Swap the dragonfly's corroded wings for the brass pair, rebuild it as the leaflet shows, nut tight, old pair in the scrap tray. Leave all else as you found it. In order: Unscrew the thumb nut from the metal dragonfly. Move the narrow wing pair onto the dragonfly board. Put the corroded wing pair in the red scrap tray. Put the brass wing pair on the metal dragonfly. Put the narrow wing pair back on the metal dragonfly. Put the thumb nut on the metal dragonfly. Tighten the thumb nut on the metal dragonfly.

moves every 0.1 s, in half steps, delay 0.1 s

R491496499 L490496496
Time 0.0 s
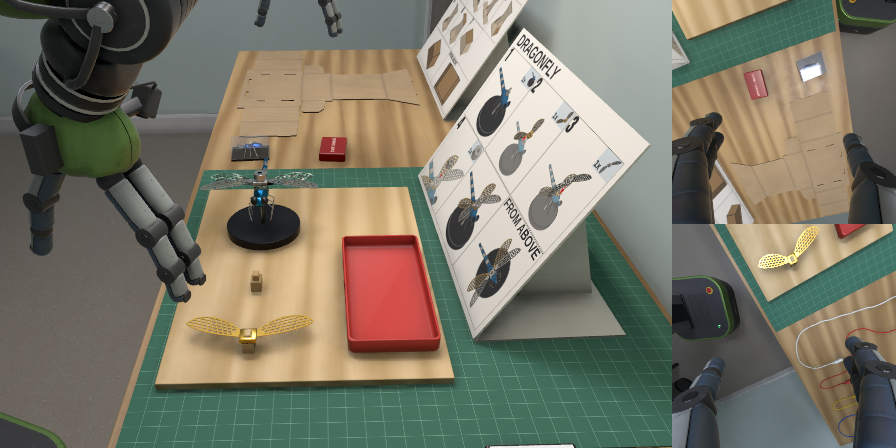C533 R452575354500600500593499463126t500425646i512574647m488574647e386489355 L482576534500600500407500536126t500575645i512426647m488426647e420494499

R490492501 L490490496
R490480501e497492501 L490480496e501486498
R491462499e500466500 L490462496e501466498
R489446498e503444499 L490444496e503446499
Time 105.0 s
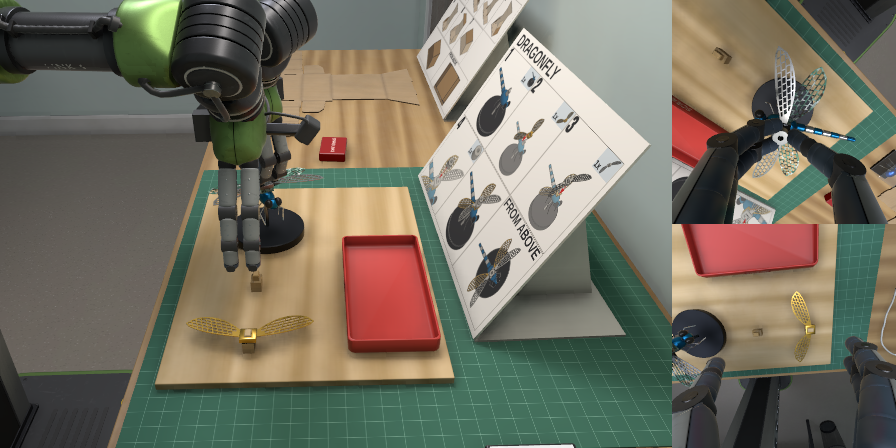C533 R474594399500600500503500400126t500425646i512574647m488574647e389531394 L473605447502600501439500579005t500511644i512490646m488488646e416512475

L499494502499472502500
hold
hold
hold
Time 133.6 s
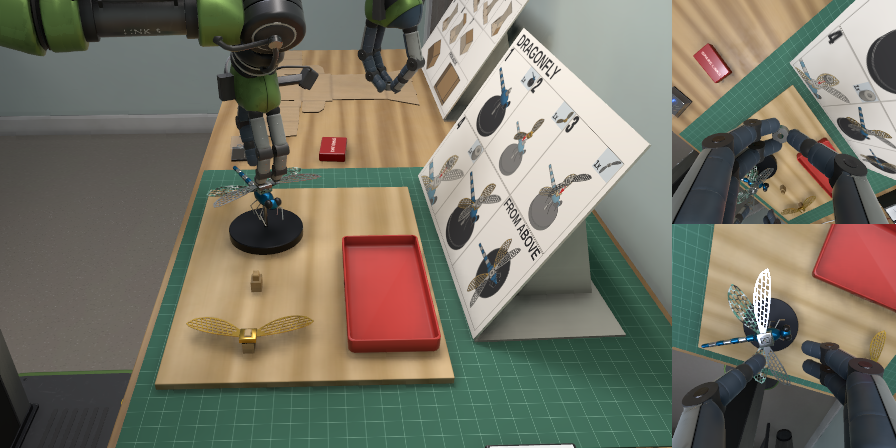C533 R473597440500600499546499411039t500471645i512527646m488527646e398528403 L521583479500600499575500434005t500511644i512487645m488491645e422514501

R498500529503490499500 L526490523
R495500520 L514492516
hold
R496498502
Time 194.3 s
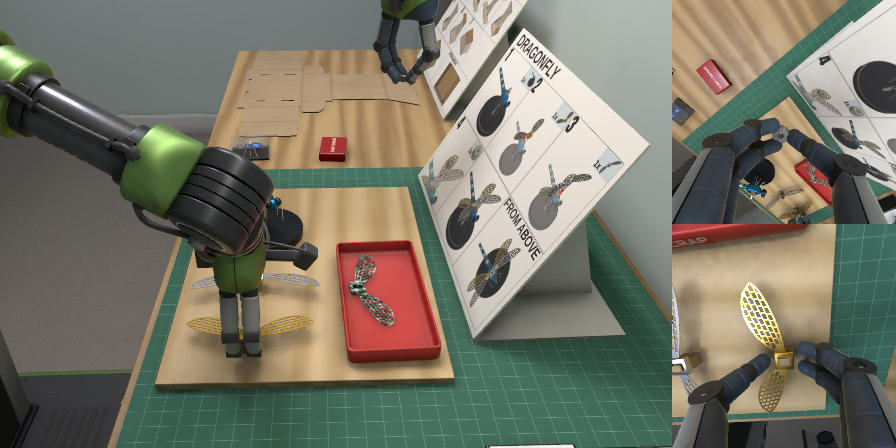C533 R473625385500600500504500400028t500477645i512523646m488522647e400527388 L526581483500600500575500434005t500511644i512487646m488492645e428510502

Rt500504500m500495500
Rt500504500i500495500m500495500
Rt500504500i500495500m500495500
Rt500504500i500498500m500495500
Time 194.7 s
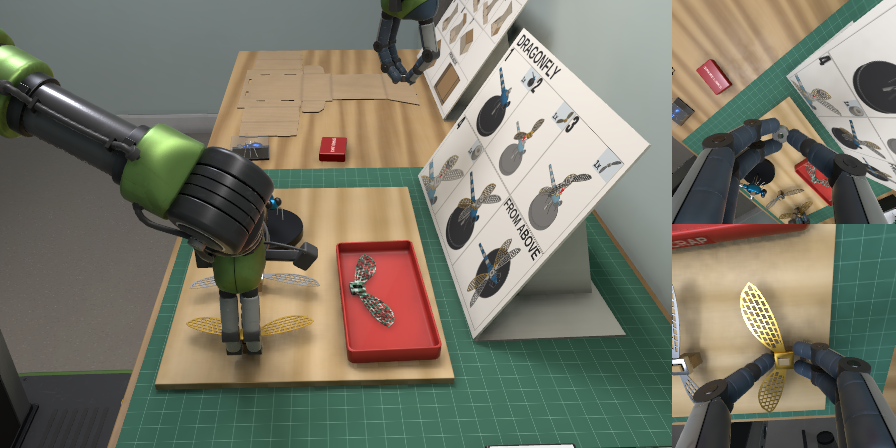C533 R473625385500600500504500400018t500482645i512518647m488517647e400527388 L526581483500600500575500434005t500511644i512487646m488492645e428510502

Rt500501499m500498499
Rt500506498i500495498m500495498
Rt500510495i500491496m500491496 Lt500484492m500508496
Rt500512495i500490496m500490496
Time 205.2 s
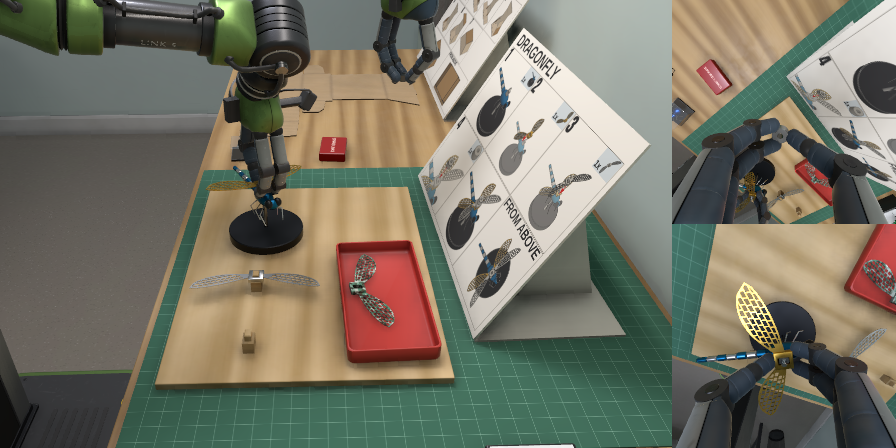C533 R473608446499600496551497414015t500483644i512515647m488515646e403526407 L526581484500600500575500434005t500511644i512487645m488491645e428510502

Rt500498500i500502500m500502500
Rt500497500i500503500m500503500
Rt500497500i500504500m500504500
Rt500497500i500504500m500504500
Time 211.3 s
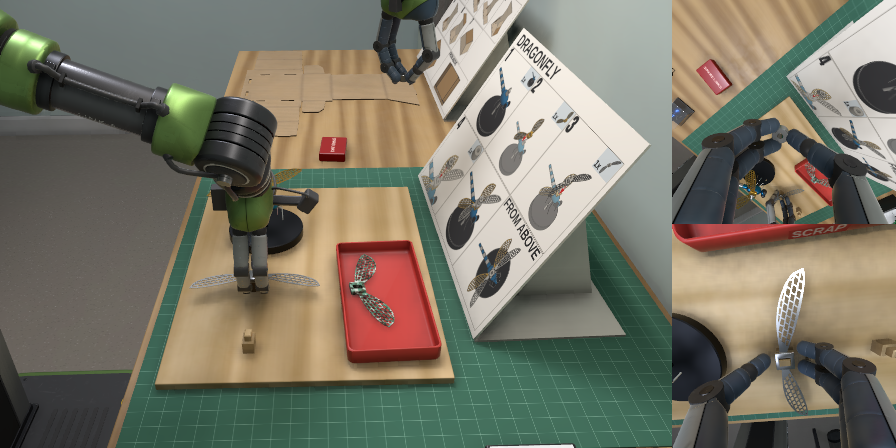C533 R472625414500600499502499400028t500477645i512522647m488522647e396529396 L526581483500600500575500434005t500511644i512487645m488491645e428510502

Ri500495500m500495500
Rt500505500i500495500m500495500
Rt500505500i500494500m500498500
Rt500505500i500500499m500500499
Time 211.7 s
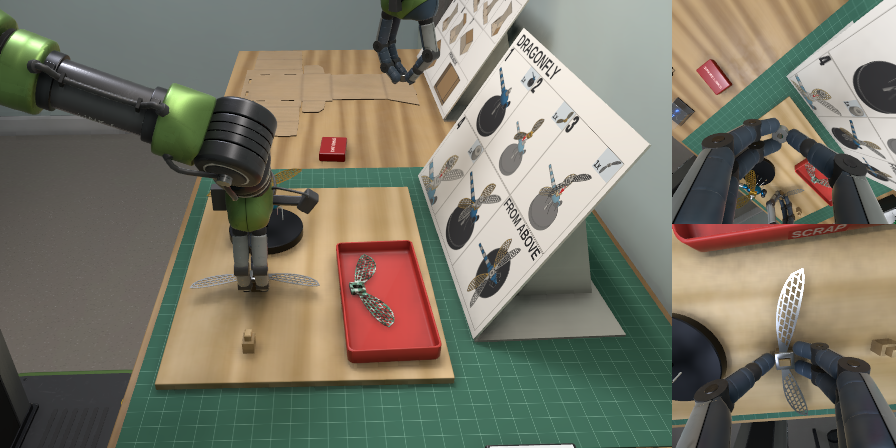C533 R472625414500600499502499400018t500482645i512518647m488518647e396529396 L526581483500600500575500434005t500511644i512487645m488491645e428510502

Rt500503499i500497499m500496499
Rt500507497i500493497m500492498
Rt500511495i500488496m500488496 Li500517492m500509496
Rt500511495
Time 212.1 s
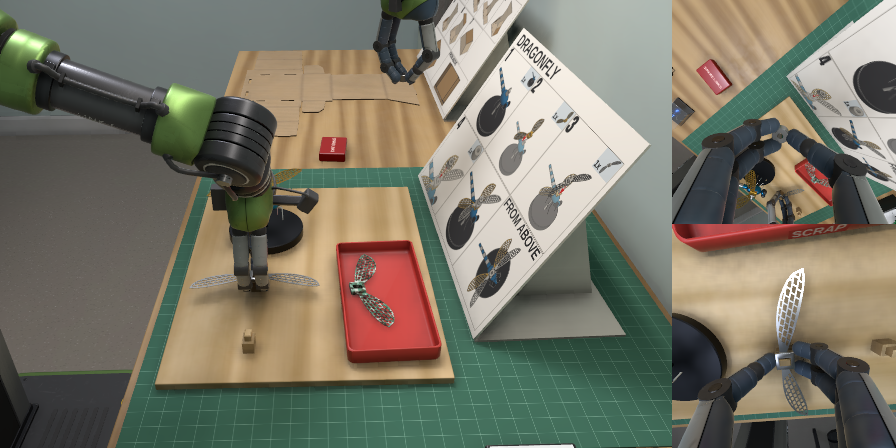C533 R472625414500600499502499400016t500484645i512517647m488517647e396529396 L526581483500600500575500434005t500511644i512487645m488491645e428510502

Rt500512495i500488496m500488496
hold
hold
hold
R497494501
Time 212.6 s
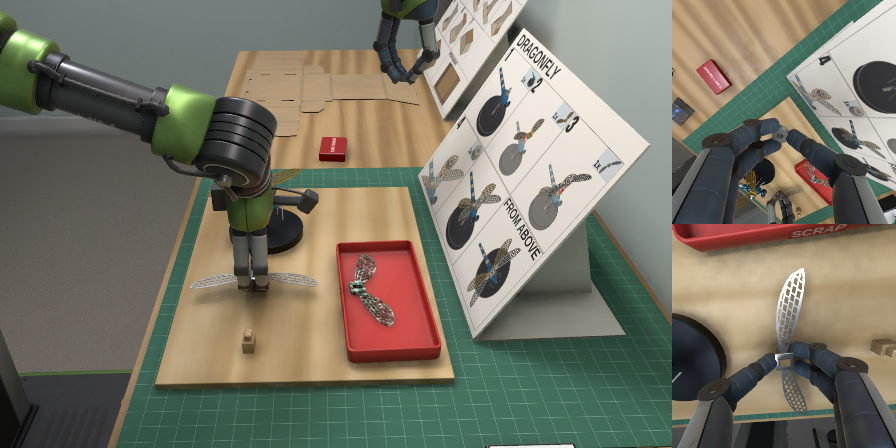C533 R472625414500600499502499400014t500485645i512516647m488516647e396529396 L526581483500600500575500434005t500511644i512487645m488491645e428510502

R497490501
R498484499
R498480499
R500480500
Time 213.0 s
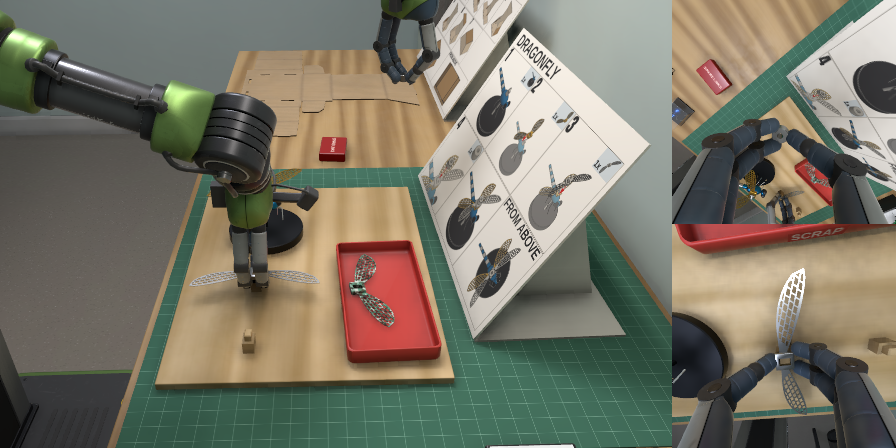C533 R472623414500600499502499400014t500485645i512516647m488516647e395529396 L526581483500600500575500434005t500511644i512487645m488491645e428510502

R500480500
R499482502
R498486499
R498490499
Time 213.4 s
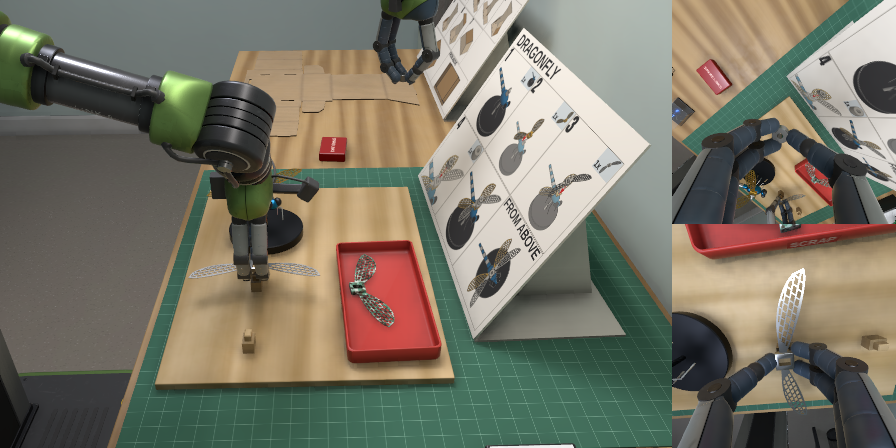C533 R473620414500600499502499400014t500485645i512516647m488516647e394530396 L526581483500600500575500434005t500511644i512487645m488491645e428510502

hold
hold
hold
R499492502501498498500
R498486503
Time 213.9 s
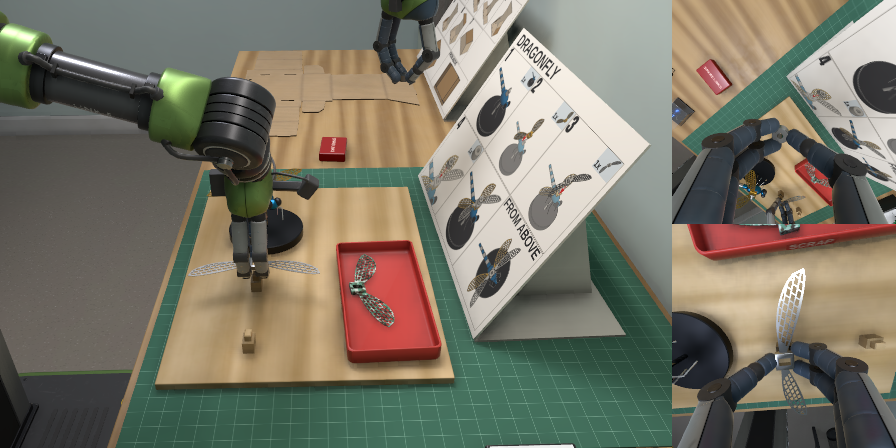C533 R473619414500600499502499400014t500485645i512516647m488516647e393530396 L526581483500600500575500434005t500511644i512487645m488491645e428510502

R498478503500496500500
R496474502500496500500
R497468505500494500500
R495466508500494500500
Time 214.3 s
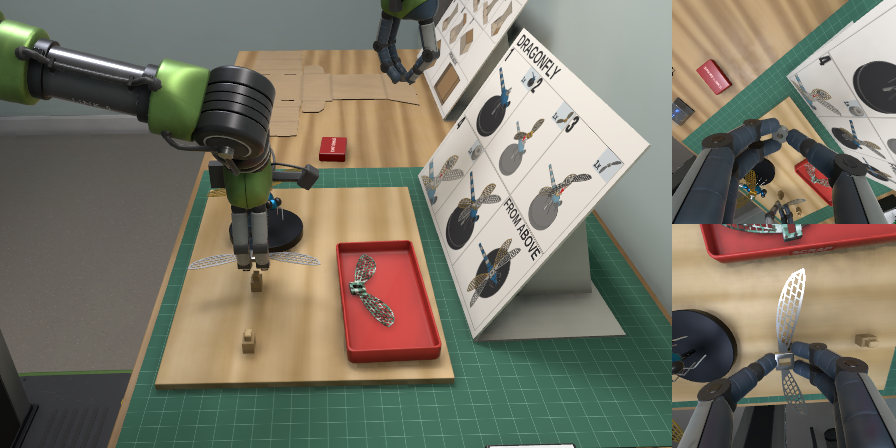C533 R473616414500600499504499400014t500485645i512516647m488516647e392530396 L526581483500600500575500434005t500511644i512487645m488491645e428510502

R496462514500492500500
R497460517500490500500
R496460521500486500500
R496460526499482502500
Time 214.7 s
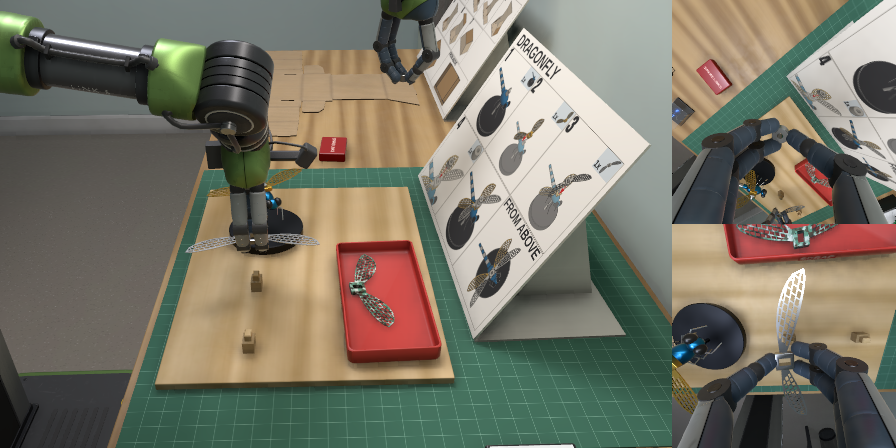C533 R472610416500600499509499400014t500485645i512516647m488516647e390531397 L526581483500600500575500434005t500511644i512487645m488491645e428510502

R498458534499478502500
R501456540500476500500
R499458547500474500500
R500464549500474500500
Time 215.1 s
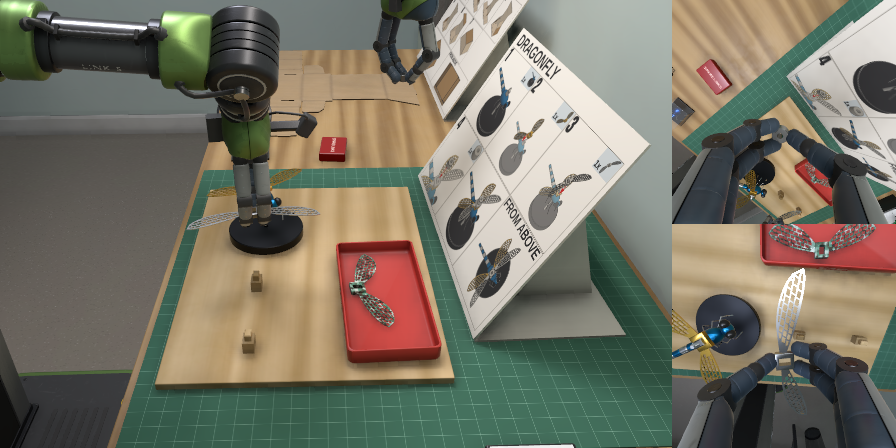C533 R472603422500600499522499402014t500485645i512516647m488516647e391530398 L526581483500600500575500434005t500511644i512487645m488491645e428510502

R499474551500474500500
R500484549500476500500
R500492549500476500500 L497498501
R499498547500478500500
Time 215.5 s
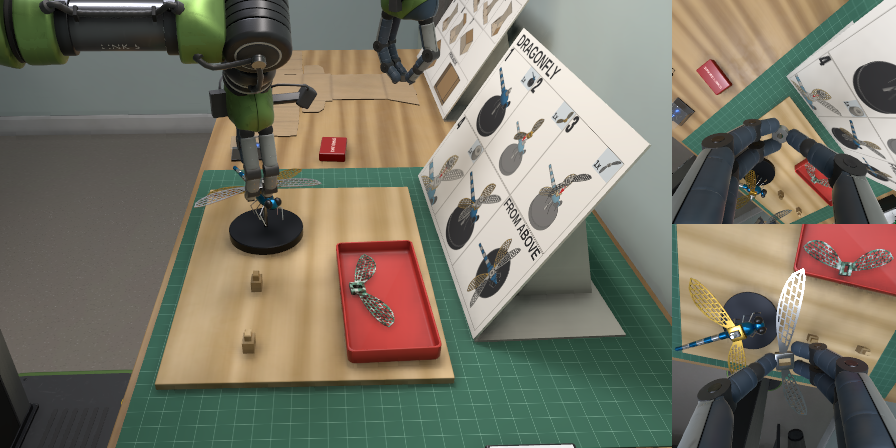C533 R473599430501600499536499407014t500485645i512516647m488516647e394530400 L526581484500600500575500434005t500511644i512487645m488491645e428510502

R500498542500480500500
R502496539500484500500
R501496533500486500500
R500498531500486500500
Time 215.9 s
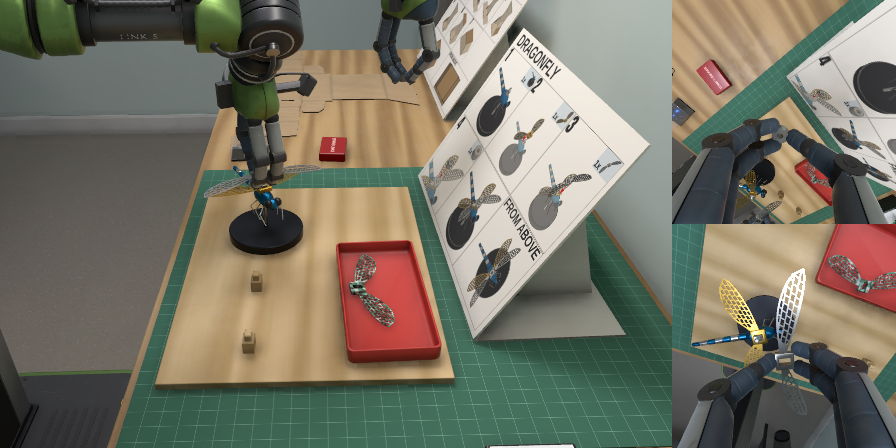C533 R473599438501600498546498411014t500485645i512516647m488516647e397529403 L526581484500600500575500434005t500511644i512487645m488491645e428510502

R499498525500488500500
R499498521
R498498511500496500500
hold
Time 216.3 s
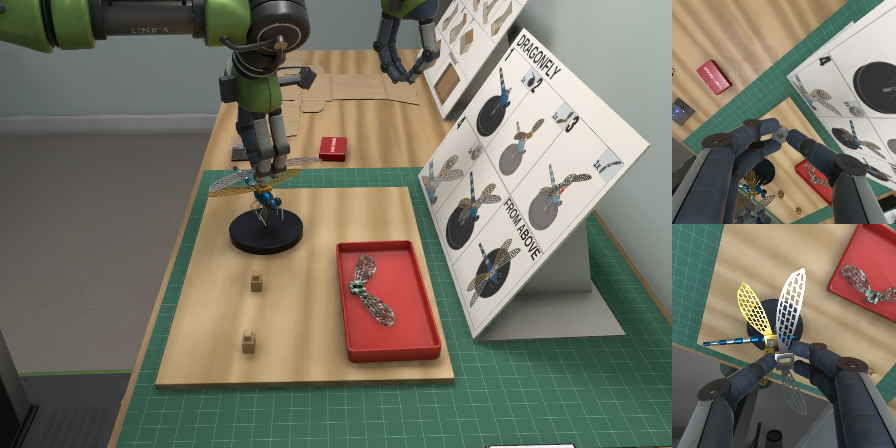C533 R473599442501600498552498415014t500485645i512516647m488516647e400528404 L526581484500600500575500434005t500511644i512487645m488491645e428510502

R497498501
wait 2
R496500502
R497502505
R496506510
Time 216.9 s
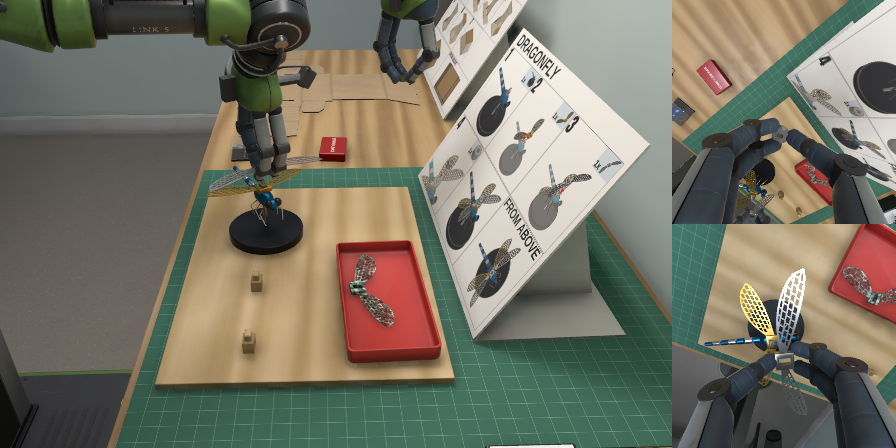C533 R473599442501600498552498415014t500485645i512516647m488516647e400528405 L526581484500600500575500434005t500511644i512487645m488491645e428510502

R496508514498500499500
R496510514
R496510514497498498500
R496512510
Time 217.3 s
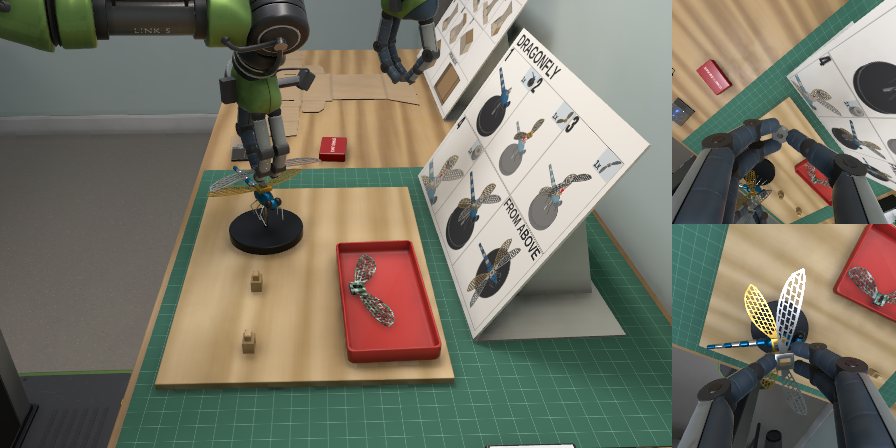C533 R473600444501600497552497415014t500485645i512516647m488516647e400527405 L526581484500600500575500434005t500511644i512487645m488491645e428510502

R497512508
R497514505
R497512505
R496510502
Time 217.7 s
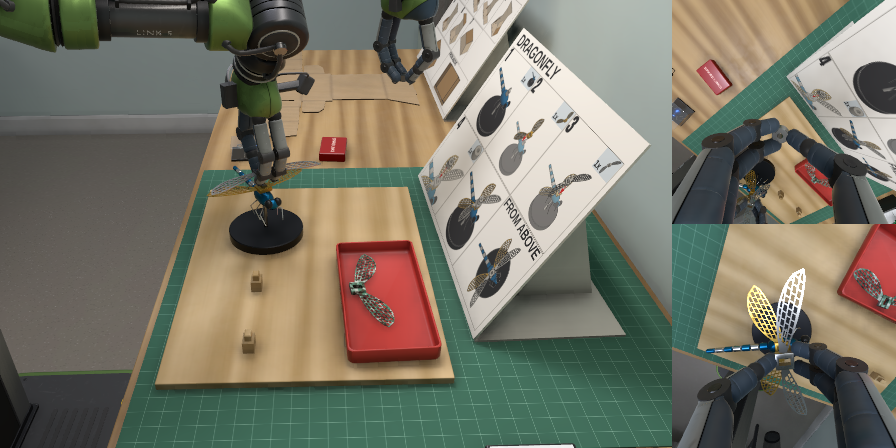C533 R473603446501600497553496415014t500485645i512516647m488516647e401527406 L526581484500600500575500434005t500511644i512487645m488491645e428510502

R497508501
hold
hold
hold
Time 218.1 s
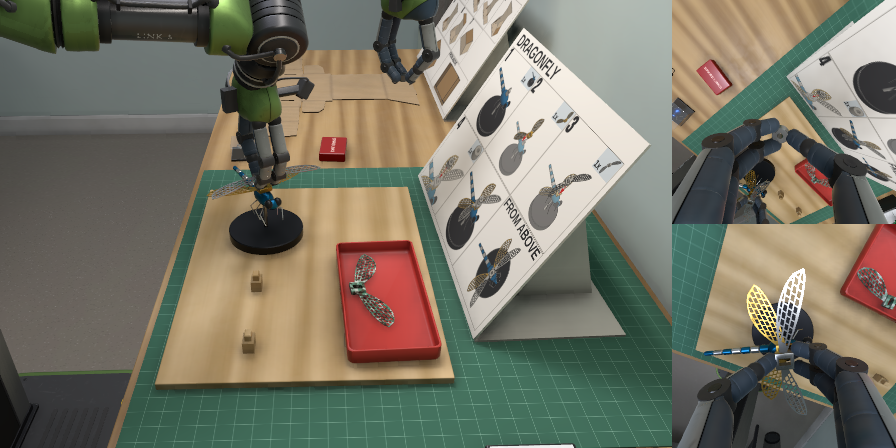C533 R473604446501600497553496415014t500485645i512516647m488516647e401527406 L526581484500600500575500434005t500511644i512487645m488491645e428510502

R497500501
R497502501
R497504501
R500504500
R500506500
R498506499499500502500
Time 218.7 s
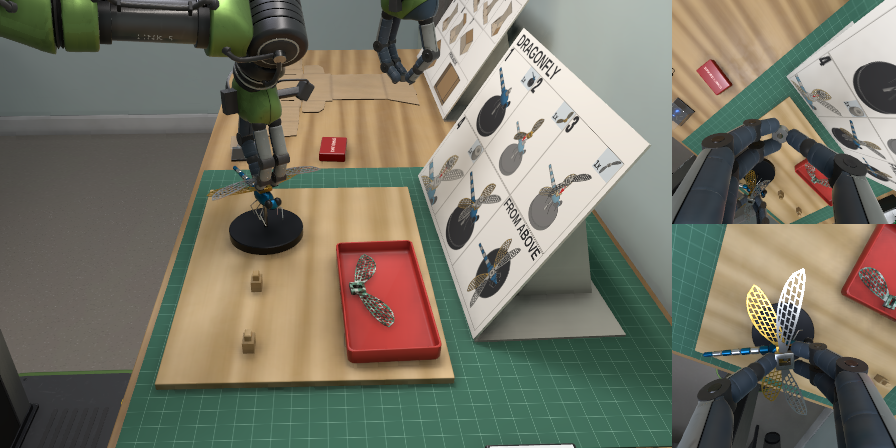C533 R472605446501600497553496415014t500485645i512516647m488516647e401527407 L526581484500600500575500434005t500511644i512487645m488491645e428510502

hold
R497502501
hold
R497500501
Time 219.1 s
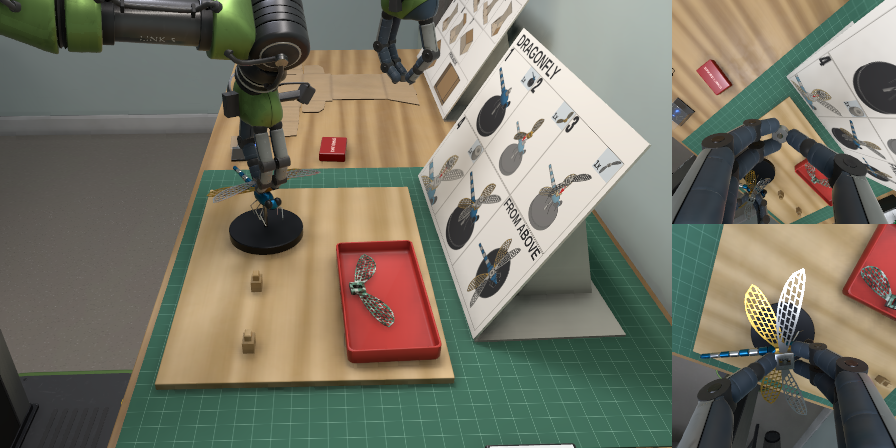C533 R473606446500600496553496415014t500485645i512516647m488516647e402527407 L526581484500600500575500434005t500511644i512487645m488491645e428510502

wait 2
R498500499
R499500497
R499502497
R499502497
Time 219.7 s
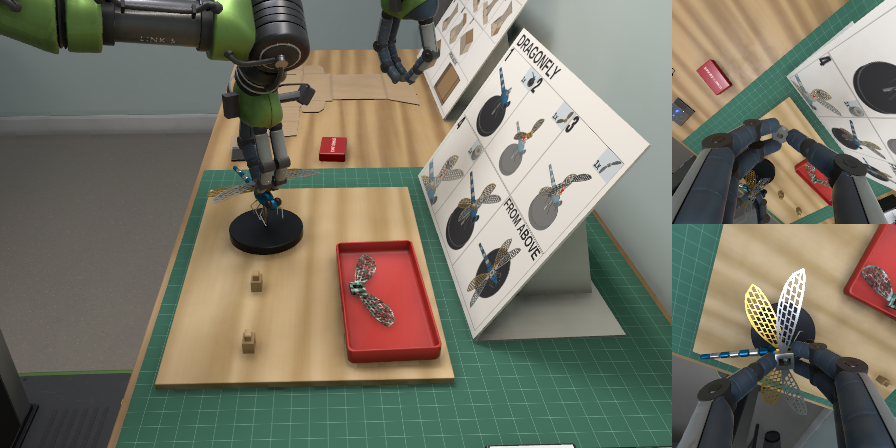C533 R473607446500600496553496415014t500485645i512516647m488516647e402526407 L526581484500600500575500434005t500511644i512487645m488491645e428510502

R498504499
R498504499
R497504501
hold
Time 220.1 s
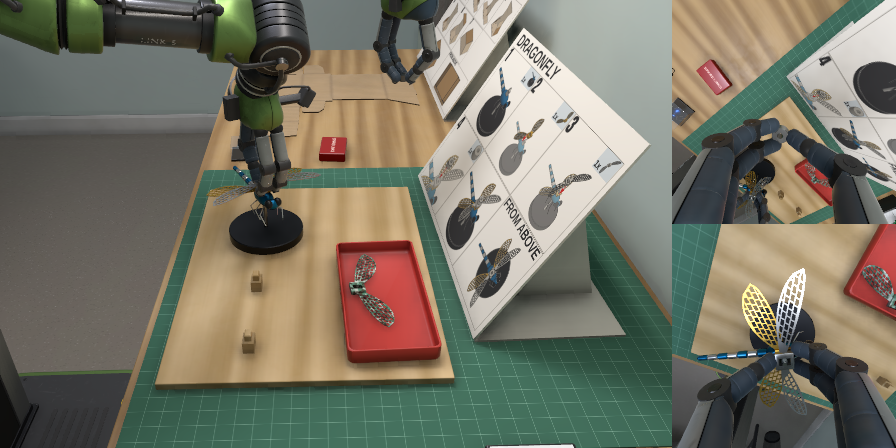C533 R473607446500600496553496415014t500485645i512516647m488516647e403526407 L526581484500600500575500434005t500511644i512487645m488491645e428510502

R497502501
hold
hold
Rt500508497i500492497m500491497
Rt500503499i500497499m500497499
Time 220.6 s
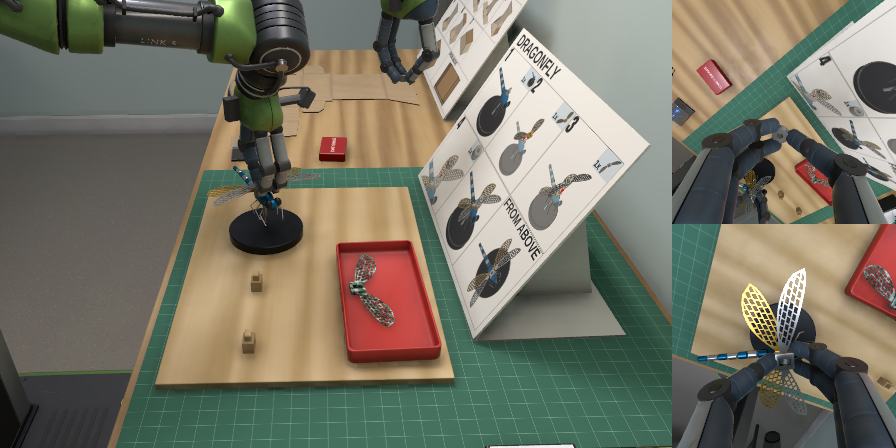C533 R473608446500600496553497415014t500485645i512516647m488516647e403526407 L526581484500600500575500434005t500511644i512487645m488491645e428510502

Rt500499500i500501500m500501500
Rt500498500i500502500m500502500
Rt500497500i500503500m500503500
Rt500496500i500504500m500504500
Rt500492500i500506500m500507500
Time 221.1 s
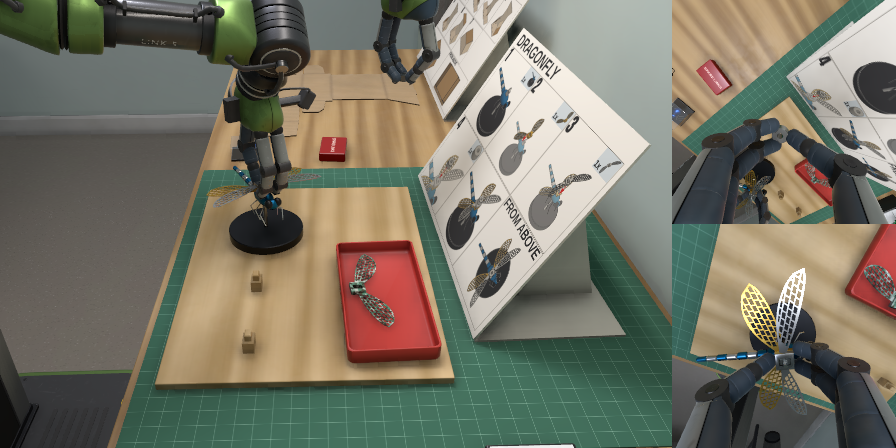C533 R473608446500600496553497415019t500482645i512518647m488518647e403526407 L526581484500600500575500434005t500511644i512487645m488491645e428510502

Rt500494500m500505500
hold
hold
hold
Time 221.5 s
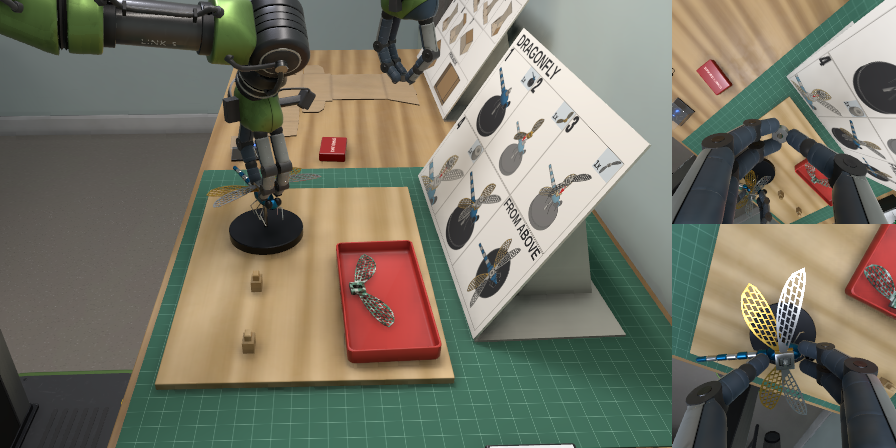C533 R473608446500600496553496415032t500475645i512524647m488524647e403526407 L526581484500600500575500434005t500511644i512487645m488491645e428510502

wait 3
R498492499
R498486499
R498480499
R498478496
R498474496500504500500
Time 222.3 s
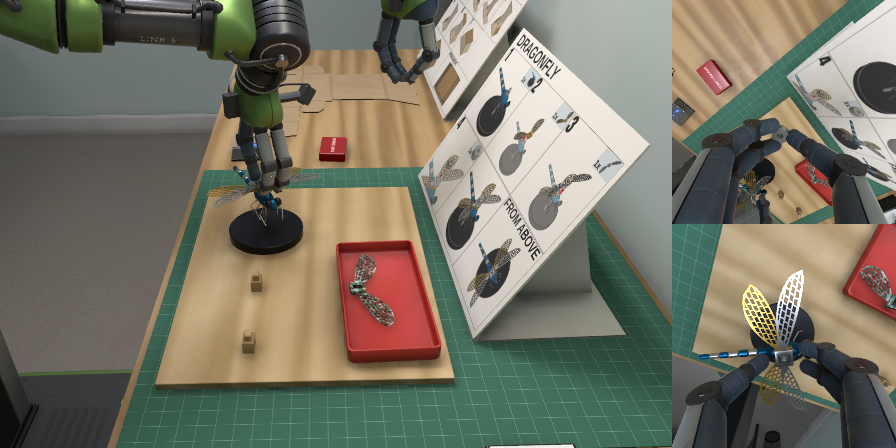C533 R473606446501600496553496415032t500475645i512524647m488524647e402527407 L526581484500600500575500434005t500511644i512487645m488491645e428510502

R498474492500508500500
R498470485500512500500
R498470473501512498500
R498472461501514498500
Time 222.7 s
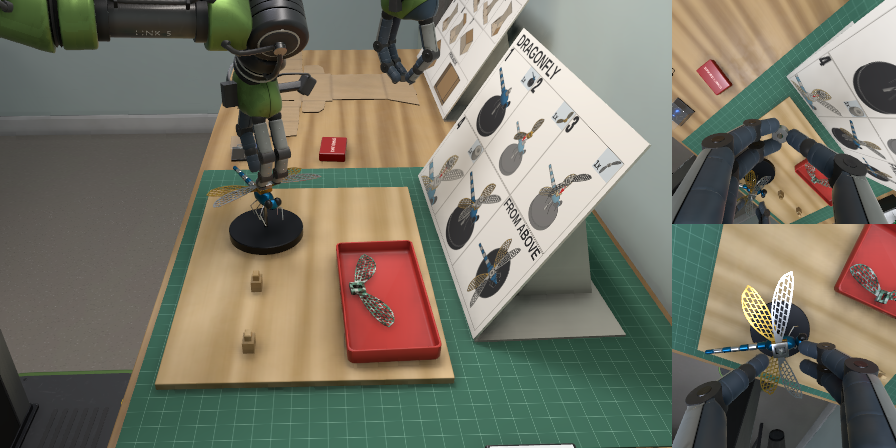C533 R473601444500600496549496413032t500475645i512524647m488524647e401527406 L526581484500600500575500434005t500511644i512487645m488491645e428510502

R499476452501516498500
R499480448502518501500
R499482445502518501500 L496498500
R498486442502520501500 L487498494t500485493m500510496
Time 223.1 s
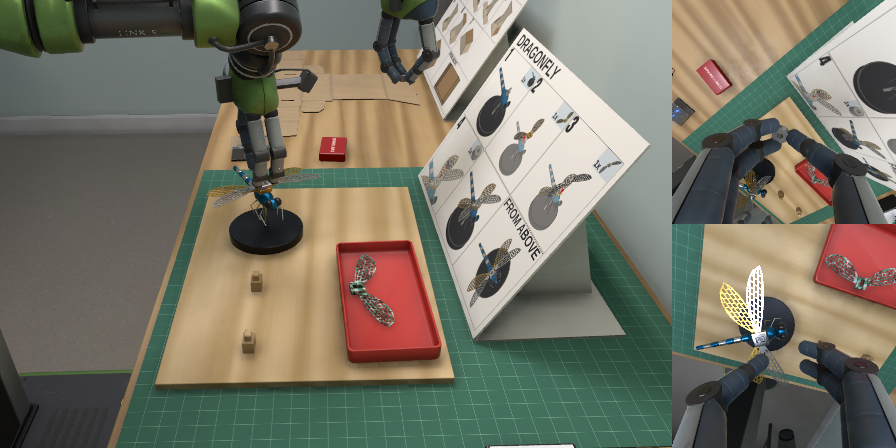C533 R473598437501600497541497409032t500475645i512524647m488524647e397529403 L526581484500600500575500434005t500511644i512487645m488491645e428510502

R499488441500520500500 L477498488
R499490438500522500500 L466500479
R498490435500522500500 L460500473
R498490435501522498500 L452500470
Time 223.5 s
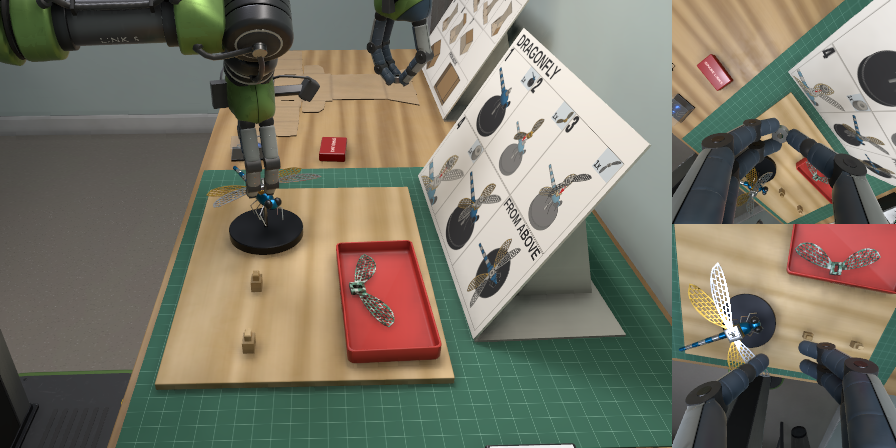C533 R473596427500600498530498404032t500475645i512524647m488524647e393530400 L523581481500600500575500434005t500511644i512487645m488491645e425512501

R499492433501520498500 L449500468
R498494435501520498500 L445502464
R498494435500518500500 L443502460
R500494436500518500500 L441504459
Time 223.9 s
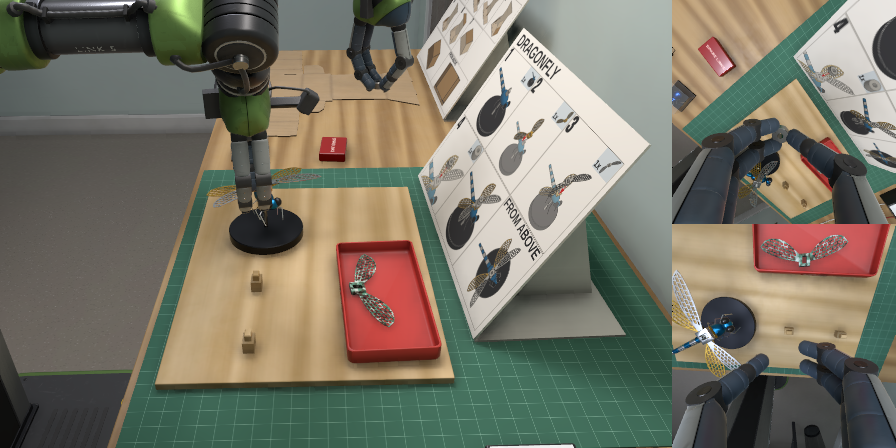C533 R473595415500600499518499402032t500475645i512524647m488524647e390531397 L515582476500600500575500434005t500511644i512487645m488491645e417518500

R499496438500516500500 L439504458
R498496442500516500500 L438506457
R498496450500514500500 L434506454
R499496457500512500500 L434508454
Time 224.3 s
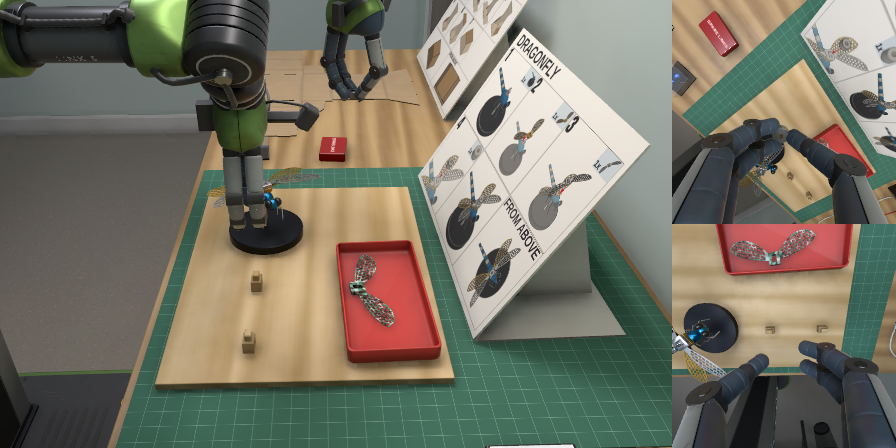C533 R473594405500600500508500400032t500475645i512524647m488524647e389531395 L505583468500600500575500434005t500511644i512487645m488491645e408523498

R500498462500510500500 L435510457
R499498476 L438512459
L440512460
L443512460
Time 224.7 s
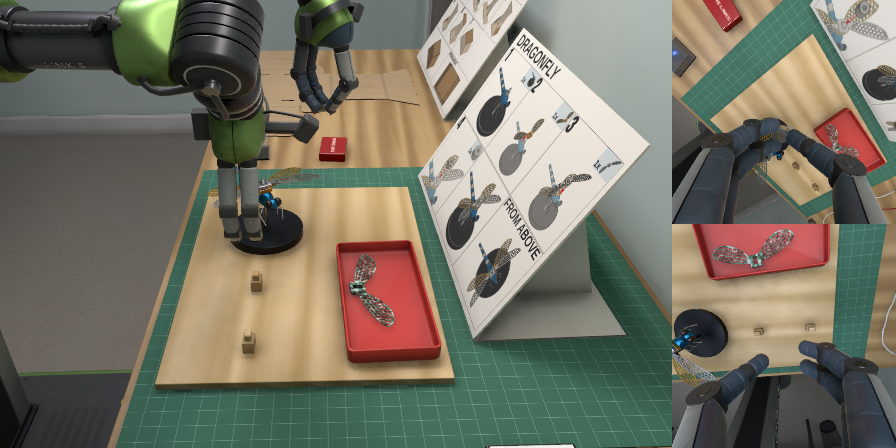C533 R473594399500600500503500400032t500475645i512524647m488524647e389531394 L494585461500600500575500434005t500511644i512487645m488491645e399526497

L443512460
L446514462
L449516464497500501500
L453520469
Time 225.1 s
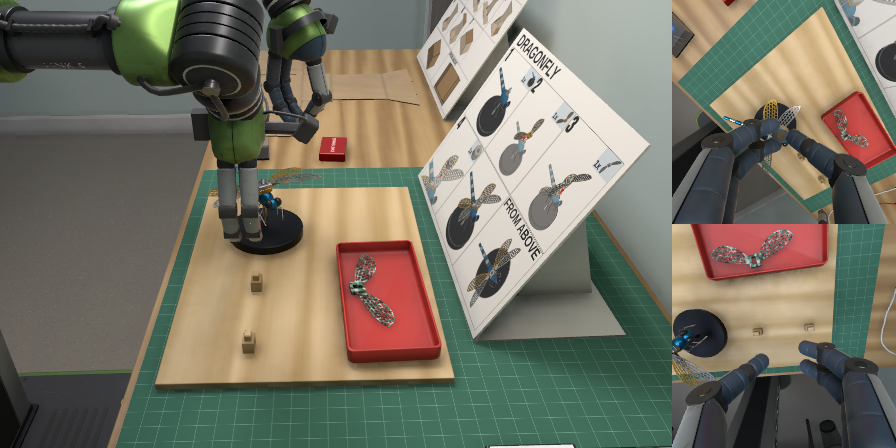C533 R473594399500600500503500400032t500475645i512524647m488524647e389531394 L485587454500600500575500434005t500511644i512487645m488491645e392529497

L456522473
L458522476
L463522480
L469520481
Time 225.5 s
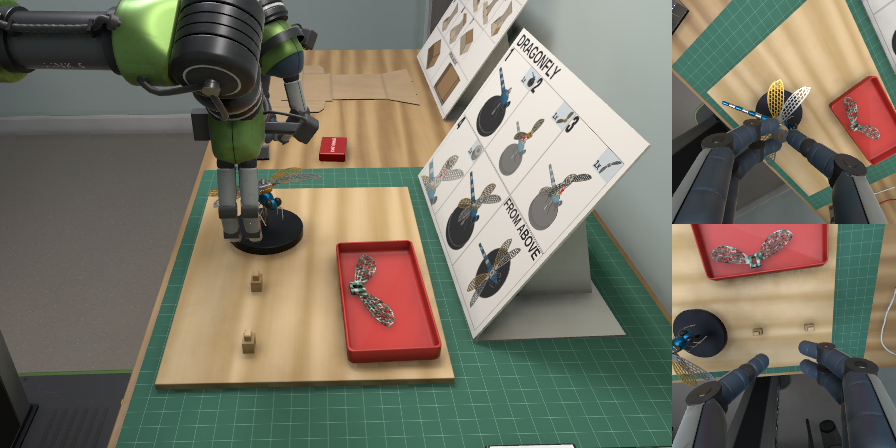C533 R473594399500600500503500400032t500475645i512524647m488524647e389531394 L478591449500600499575500434005t500511644i512487645m488491645e387530497

L473520483
L479516485
L482512487
hold
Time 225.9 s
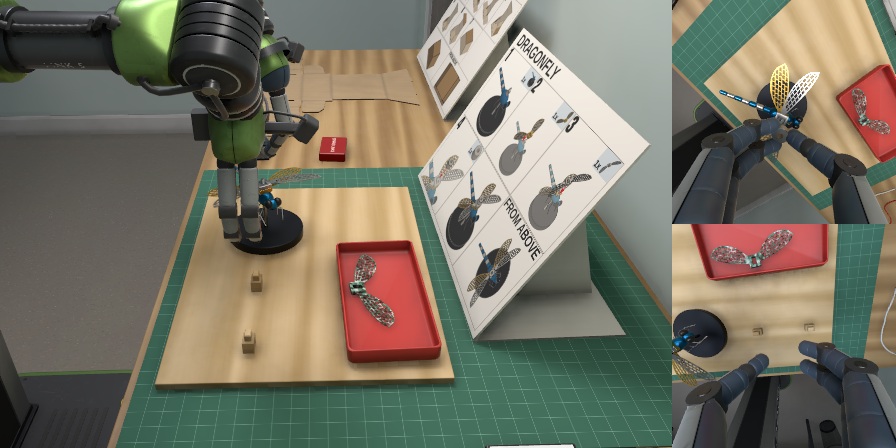C533 R473594399500600500503500400032t500475645i512524647m488524647e389531394 L474594446500600499575500434005t500511644i512487645m488491645e384530498

hold
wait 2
L496500502
L496504502
L497510501
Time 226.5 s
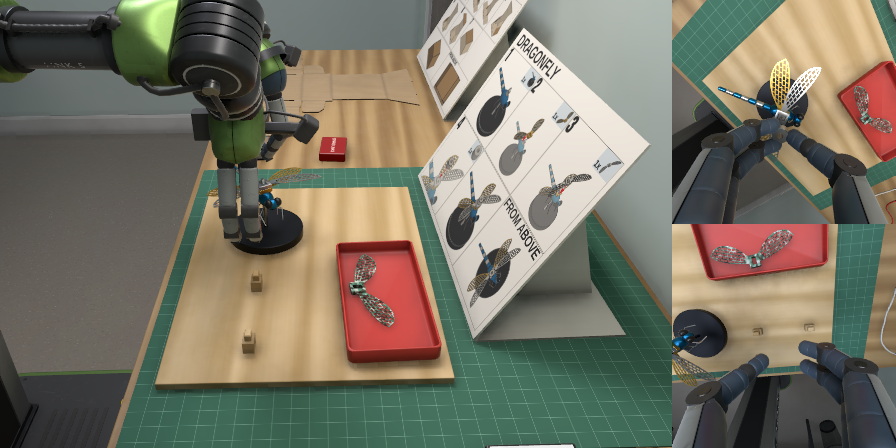C533 R473594399500600500503500400032t500475645i512524647m488524647e389531394 L473595445500600499575500434005t500511644i512487645m488491645e384531498

L497516501
L499520502
L499520502
L499520502
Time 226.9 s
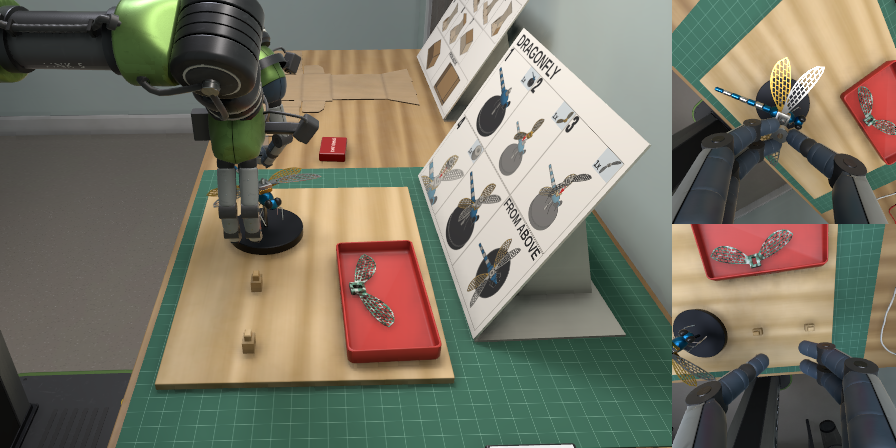C533 R473594399500600500503500400032t500475645i512524647m488524647e389531394 L473598445500600499575500434005t500511644i512487645m488491645e384530497

L497522501
L497520501
L497518501
L499514502
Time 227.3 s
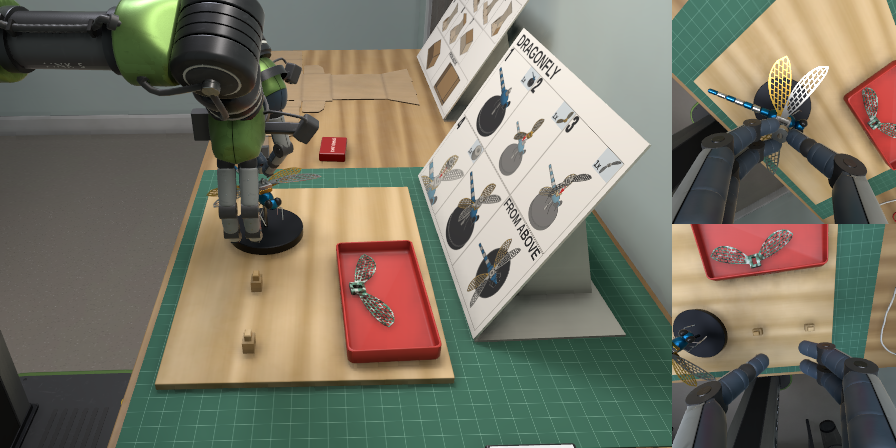C533 R473594399500600500503500400032t500475645i512524647m488524647e389531394 L473601445500600499575500434005t500511644i512487645m488491645e385530497

L499512502
hold
hold
hold
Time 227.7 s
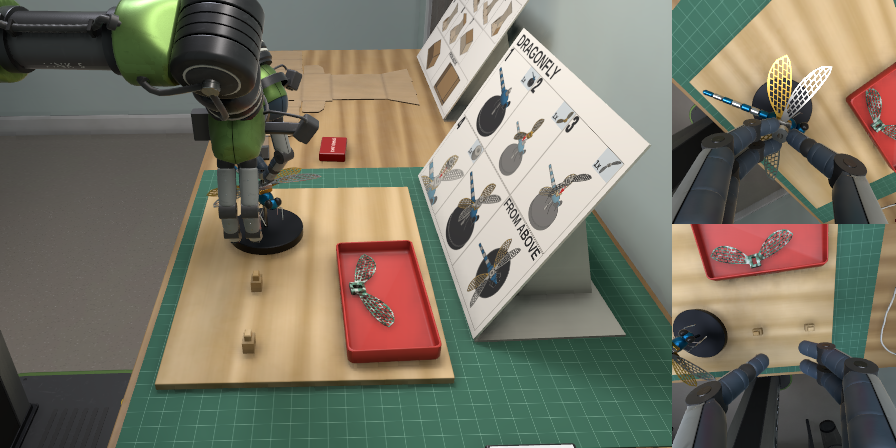C533 R473594399500600500503500400032t500475645i512524647m488524647e389531394 L473603445500600499575500434005t500511644i512487645m488491645e385530497

hold
L497500501
L498502499
hold
L499502497
L498504499
Lt500484492i500518492m500511495
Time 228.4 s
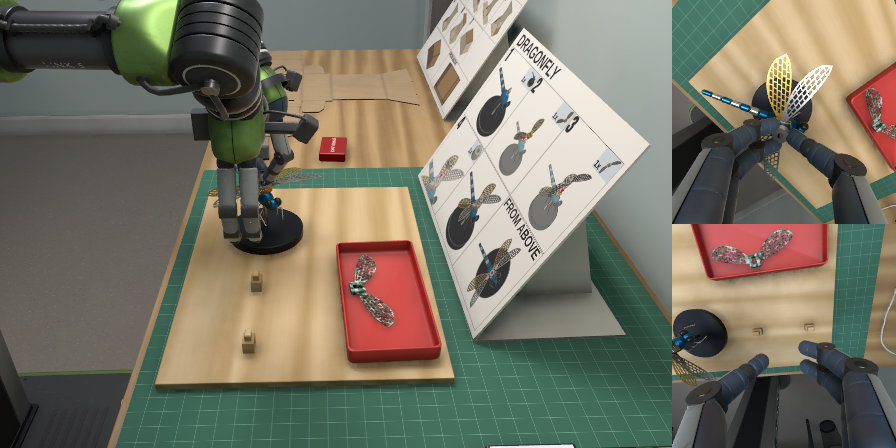C533 R473594399500600500503500400032t500475645i512524647m488524647e389531394 L473604445500600499575500434005t500511644i512487645m488491645e385530497

L499504502t500481491i500520491m500513494
Lt500478488i500522489m500515492
Lt500477487i500523489m500516492
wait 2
L499502502501512498500
L497502501501524498500
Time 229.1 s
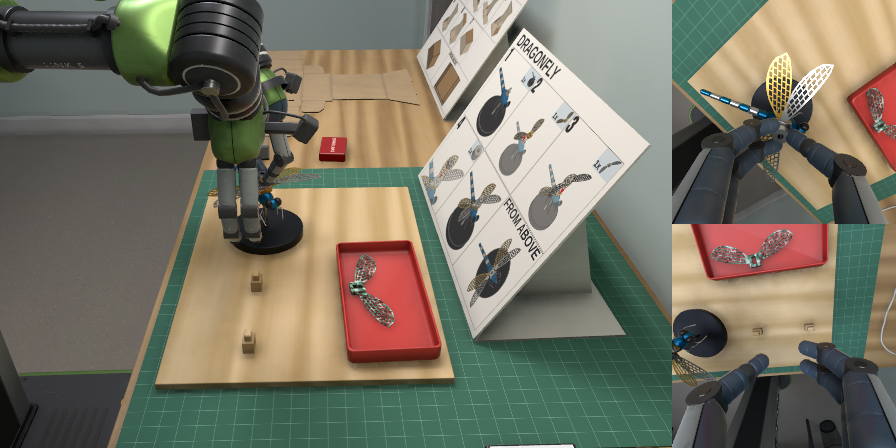C533 R473594399500600500503500400032t500475645i512524647m488524647e389531394 L473604445500600499575500434004t500511644i512487645m488492644e386530497

L497502501501532498500
L496502502500536500500
L496502502500538500500
L498502503500538500500
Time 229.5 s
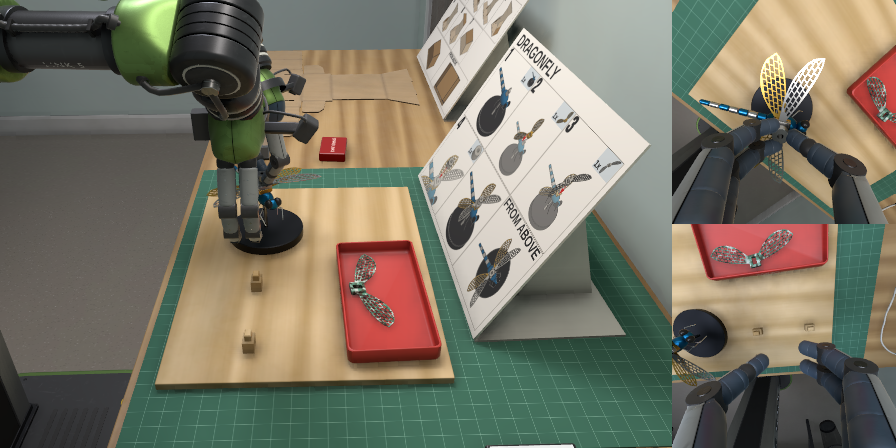C533 R473594399500600500503500400032t500475645i512524647m488524647e389531394 L473604445500600500564500423004t500511644i512487645m488492644e386530497

L499502502498538499500
L499502502498540499500
L497502501499542502500
L496502502499542502500
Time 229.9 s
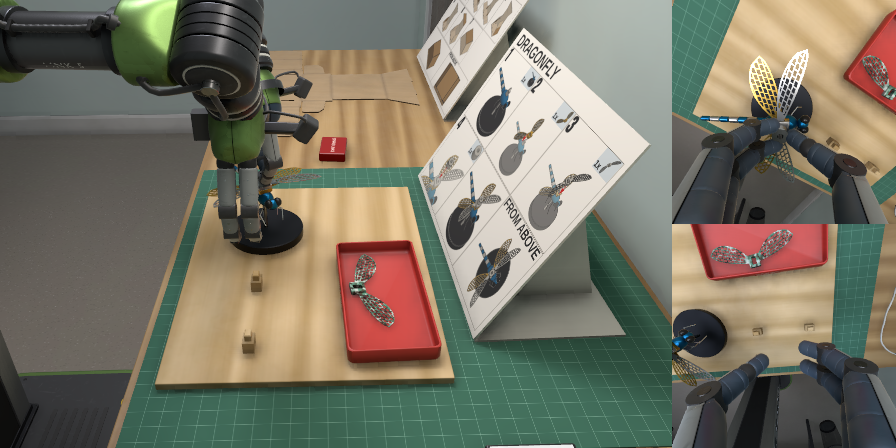C533 R473594399500600500503500400032t500475645i512524647m488524647e389531394 L473605445501600500546500411004t500510644i512487645m488492644e388530497

L497502501500542500500
L499502502500542500500
L497502501500544500500
L499502502500544500500
